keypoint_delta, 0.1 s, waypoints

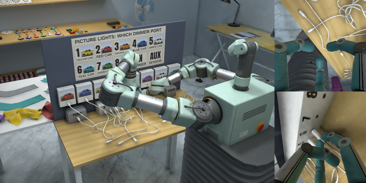R 9 887 1499, -46 77 45, 23 59 -78, 16, tips 0 28 101, 9 5 148, -9 5 147. L -34 716 1226, 0 100 0, -44 0 90, 28, tips 0 22 133, 19 -11 132, -19 -11 132. Base. Camera 924, 0 47 88, 100 0 0

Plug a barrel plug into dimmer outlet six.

R500501504501506491494491512t500499499i494501498m503502498 L500500501498501505501501497t500501500i500500500m500500500 B500499500
